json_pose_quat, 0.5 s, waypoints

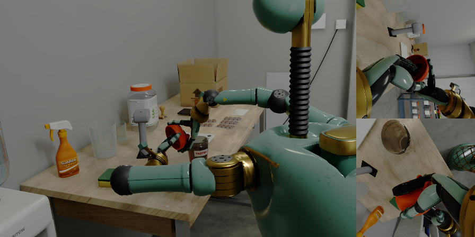R 541 124 177, 63 73 -27, -13 -25 -96, 81, tips 12 -5 104, 18 97 99, 3 96 102. L 499 135 188, 19 -84 50, -92 3 40, 25, tips 13 -20 105, 18 -58 105, 3 -58 105. Camera -534 519 575, 90 -34 -28, -38 -92 -7
{"right": {"position": [0.541, 0.124, 0.177], "rotation": [0.558, -0.757, 0.253, -0.227], "gripper": 0.081, "thumb": [0.012, -0.005, 0.104], "index": [0.018, 0.097, 0.099], "middle": [0.003, 0.096, 0.102]}, "left": {"position": [0.499, 0.135, 0.188], "rotation": [0.687, 0.452, -0.208, 0.529], "gripper": 0.025, "thumb": [0.013, -0.020, 0.105], "index": [0.018, -0.058, 0.105], "middle": [0.003, -0.058, 0.105]}}

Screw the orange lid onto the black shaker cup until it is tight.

{"right": {"position": [0.553, 0.093, 0.185], "rotation": [0.543, -0.789, 0.133, -0.256], "gripper": 0.074, "thumb": [0.012, 0.023, 0.106], "index": [0.017, 0.080, 0.104], "middle": [0.004, 0.080, 0.105]}, "left": {"position": [0.512, 0.168, 0.152], "rotation": [0.655, 0.480, -0.231, 0.536], "gripper": 0.081, "thumb": [0.012, 0.025, 0.095], "index": [0.018, -0.105, 0.094], "middle": [0.003, -0.106, 0.094]}}
